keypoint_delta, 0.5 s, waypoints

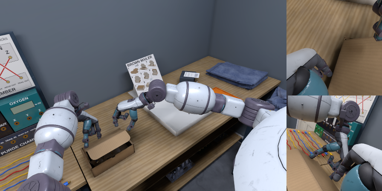R -157 636 659, -30 94 -18, -93 -25 25, 26, tips 22 26 153, 22 91 155, 8 54 87. L -321 712 641, 11 82 -57, -23 -53 -81, 72, tips 21 5 153, 22 -121 155, 8 -54 93. Base. Camera 808, -5 57 82, 100 9 0

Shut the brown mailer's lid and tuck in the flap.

R506491474504500498496498502t500497500i499503500m500501505 L499501499502503504499498497t500500500i500500500m500500500 B500500500
